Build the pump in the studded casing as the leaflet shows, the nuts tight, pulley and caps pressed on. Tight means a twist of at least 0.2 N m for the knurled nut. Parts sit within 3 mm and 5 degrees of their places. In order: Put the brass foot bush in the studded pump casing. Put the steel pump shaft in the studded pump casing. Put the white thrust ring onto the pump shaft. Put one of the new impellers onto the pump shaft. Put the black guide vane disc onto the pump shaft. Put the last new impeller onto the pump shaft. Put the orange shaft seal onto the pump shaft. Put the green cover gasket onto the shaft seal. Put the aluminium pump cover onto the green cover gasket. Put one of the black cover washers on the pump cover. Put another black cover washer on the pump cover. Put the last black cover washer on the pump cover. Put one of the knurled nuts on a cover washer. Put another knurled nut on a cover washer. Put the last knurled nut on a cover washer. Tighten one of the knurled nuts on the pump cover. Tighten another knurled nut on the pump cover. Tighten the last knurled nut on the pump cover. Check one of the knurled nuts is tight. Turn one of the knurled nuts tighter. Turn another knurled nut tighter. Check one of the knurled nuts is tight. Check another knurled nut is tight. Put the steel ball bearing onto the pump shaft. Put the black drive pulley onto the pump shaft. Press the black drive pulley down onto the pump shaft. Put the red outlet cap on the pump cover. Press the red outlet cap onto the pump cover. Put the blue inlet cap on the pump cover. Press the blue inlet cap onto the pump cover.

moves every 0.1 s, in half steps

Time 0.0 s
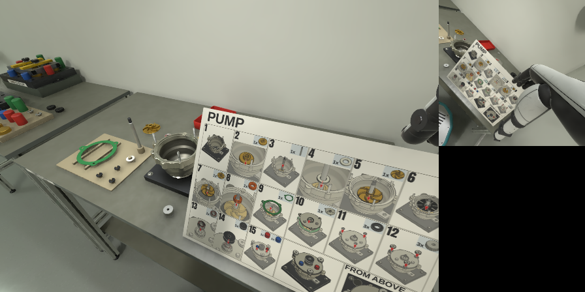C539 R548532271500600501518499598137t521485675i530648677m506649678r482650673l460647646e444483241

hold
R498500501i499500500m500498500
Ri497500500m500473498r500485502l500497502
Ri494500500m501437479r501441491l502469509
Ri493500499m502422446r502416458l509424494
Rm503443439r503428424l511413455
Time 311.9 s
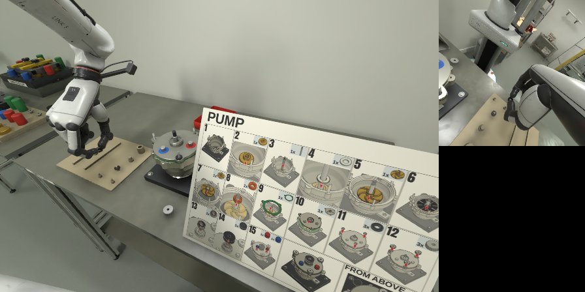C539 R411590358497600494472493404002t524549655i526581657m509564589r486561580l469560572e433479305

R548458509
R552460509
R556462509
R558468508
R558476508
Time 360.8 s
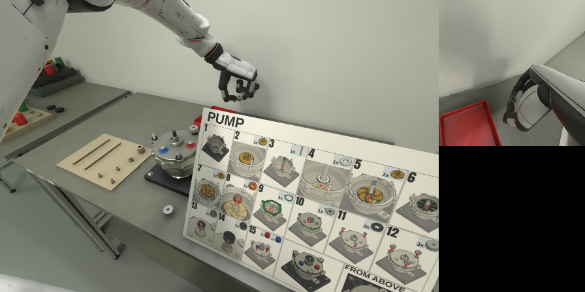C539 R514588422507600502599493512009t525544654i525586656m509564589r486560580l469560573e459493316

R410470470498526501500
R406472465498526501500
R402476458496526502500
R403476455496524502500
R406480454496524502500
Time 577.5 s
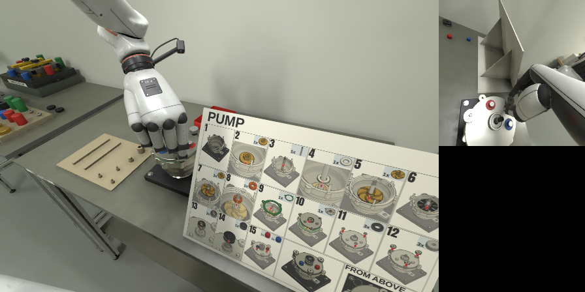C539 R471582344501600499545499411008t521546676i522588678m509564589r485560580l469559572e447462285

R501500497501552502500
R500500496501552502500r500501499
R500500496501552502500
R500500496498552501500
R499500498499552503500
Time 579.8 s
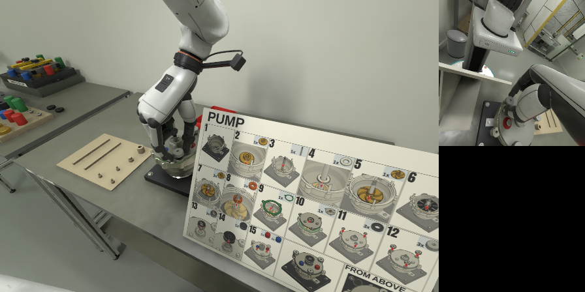C539 R470582345499600499425499433013t521542677i522590678m509563589r485561579l469559572e462465288

Rm500499502r500499502l500499502
Ri499501500m500500503
Ri499501500m500499510r500497508l501497507
R501498497500494500500m500499507r500498506l501499504
R501498497500482500500m499499510l501498508
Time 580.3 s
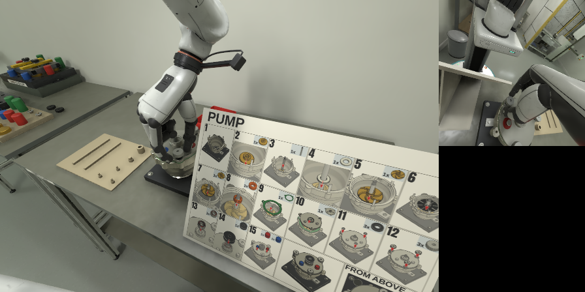C539 R471582345499600499427499432017t521539677i521593678m509562597r486558586l469557578e462465288

R499498498502466499500m499500507r501498505
R499500498502450499500m499500507l501499506
R499500498499442498500m500500503r500499504
R499500498497442499500m500501502r500500503
R499498498499442498500m500501501
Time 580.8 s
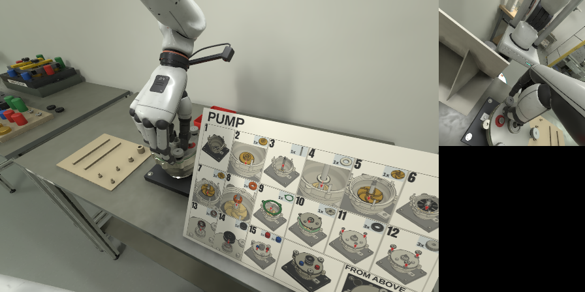C539 R470582345499600499464499407017t521539677i522593678m509561605r486556592l470556585e457466290

R501498497499442498500r500501502
R498498496499442498500
R499500498499442498500
R500498500499442498500
R501498497499442498500
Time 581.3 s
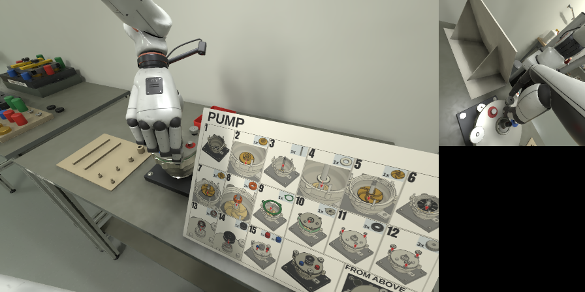C539 R471582345500600499520499402017t521539677i522593678m509562605r486557594l470556585e450464288

R501498497500442500500
R501498497500442500500
R500498496501442497500
R498498496501442497500
R499498498500442500500
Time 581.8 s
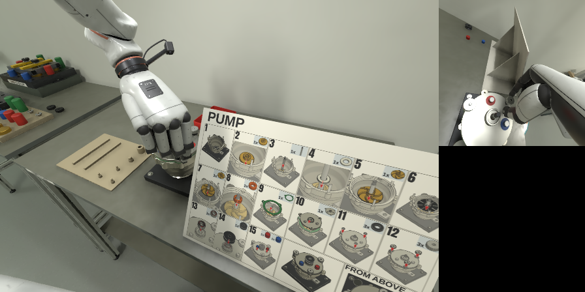C539 R471582344501600499570499428017t521539677i522593678m509562605r486557594l470556585e445459280

R501498497500442500500
R501498497502442499500
R500498496502442499500
R500498496502450499500
R501498497502462499500
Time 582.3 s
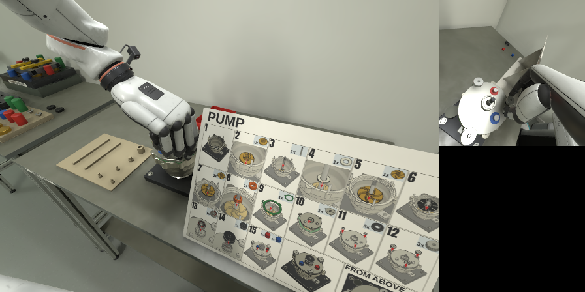C539 R471582344501600500597499475017t521539677i522593678m509562605r486557594l470556585e443454267

R500498500502476499500
hold
R501498497500498500500
hold
Rt500507500i500495500
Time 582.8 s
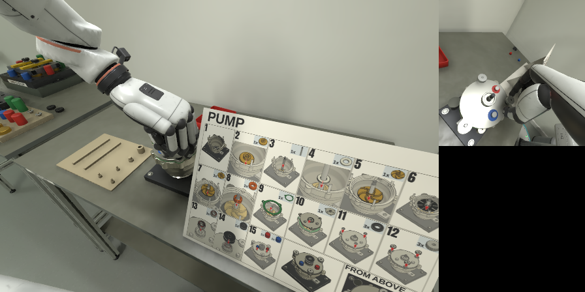C539 R471582344501600500599499486017t521539677i522593678m509562605r486557594l470556585e443453263

hold
Ri500495500
Rt500506500i500499500
Rt500503499i500496499
Rt500507498i501491498m500500498r500500498l500500498
Rt501511496i502486496m500499495r500500496l500500496
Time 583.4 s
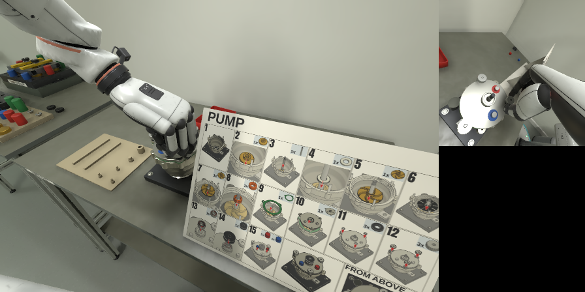C539 R471582344501600500599499486009t521546677i522590679m509562605r486557594l470556584e443453263

Rt501512496i502485496r500500496l501500496
R500498500500508500500t501513496m500500495r500500496l501501496
R500498500500520500500m500500495r500500496l501501496
R500498500500534500500r500500496
R502498499500548500500m500500496r500501496l500501497
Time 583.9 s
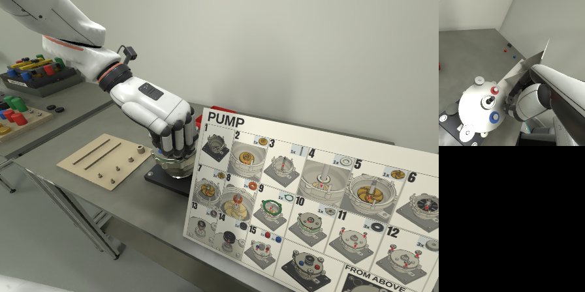C539 R471582344501600500596499472008t521547676i522589678m509562597r486557587l471557578e443454267

R502498499500556500500m500500496r500501496l500501497
R502498499500558500500
R502498499500560500500m500500496r499501496l500501497
R502498499501560502500
R501498497501558502500t502513496m500501497r499501497l500501498
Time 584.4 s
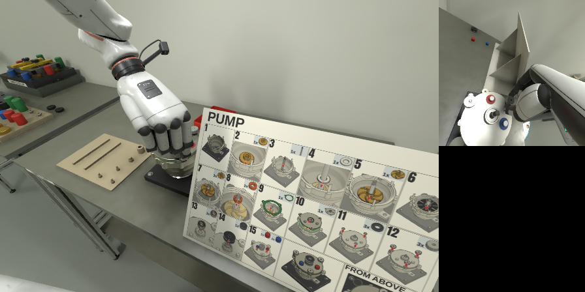C539 R471582344502600500566499425008t521546676i522589678m509562592r486558581l470558574e445459280

R501498497499558503500
R501498497499558503500m500502498r500502499l500501499
R501498497500558500500
R501498497500558500500
R501498497501558502500r499502499
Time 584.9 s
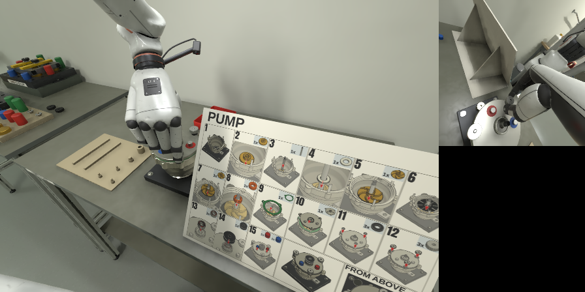C539 R470582344502600499516499401009t522546676i522588678m509564589r486560580l469560572e450464289

R501498497501558502500
R501498497501558502500
R502498499501558502500
R501498497501558502500
R501498497501558502500
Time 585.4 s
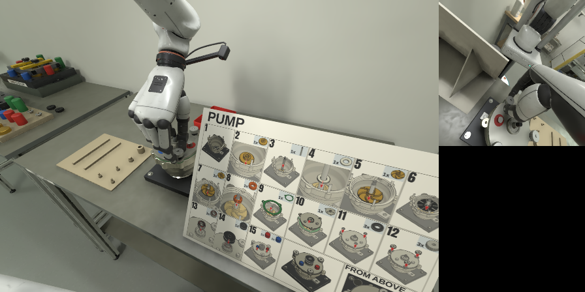C539 R470582345501600498461499408009t522546676i522588678m509564589r485561579l469560572e457466291

R501498497503560501500
R501498497503552501500
R501496497504538503500
R501498497504524503500
R500498496501510502500
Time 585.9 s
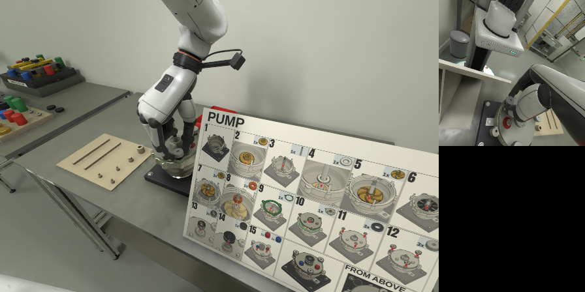C539 R471582345500600499426499433009t522546676i522588678m509564589r485561579l469560572e462465288

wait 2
Rt501510498i501491498
Rt500503499i500497499
Rt500499500i500501500
Rt500499500
Rt500499500i500502500
Rt500498500i499503500
Rt500496500i499504500
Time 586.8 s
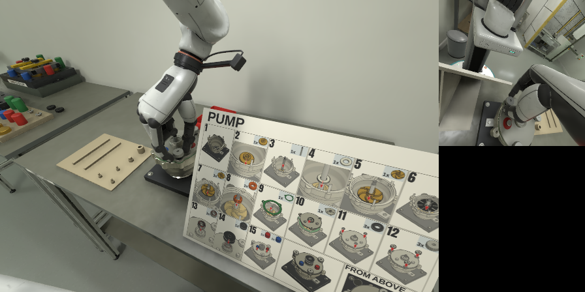C539 R471582345499600499426499433013t521543677i522590678m509564589r485561579l469560572e462465287

hold
Ri500502500m500500503r500499502l500499502
Rm500498509r500497509l501497507
R500498500502498499500m500499506r500498506l501498505
R499498498502488499500m499499510r501496506l501498507
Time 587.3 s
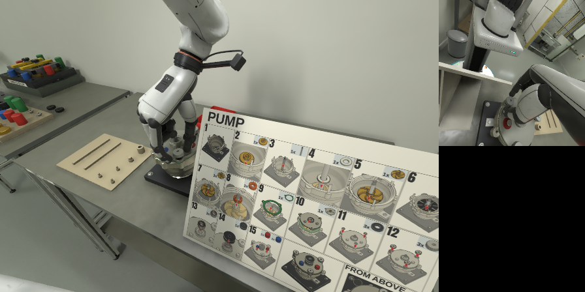C539 R471582345500600499426499433018t521539677i521594678m509562596r485559586l469557578e462465287

R501498497500474500500m499500508r501497505l500500504
R499498498500458500500
R499498498500446500500r500500503l500500502
R498500496499442498500m500500503r500501502l500500502
R499500498499442498500m500500502
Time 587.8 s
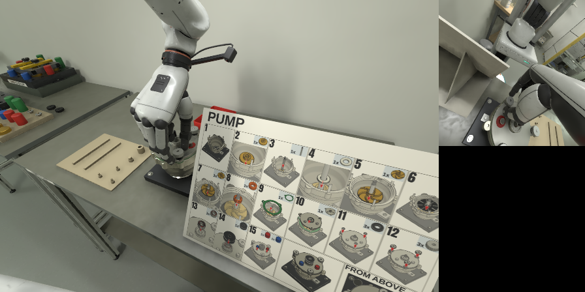C539 R470582345500600500459500409018t521539677i522594678m509562604r486556591l469557582e458466290

R499500498499442498500r500501502l501499501
R499498498499442498500l501499501
R500498496499440498500
R501498497499440498500l500499501
R499498498499442498500
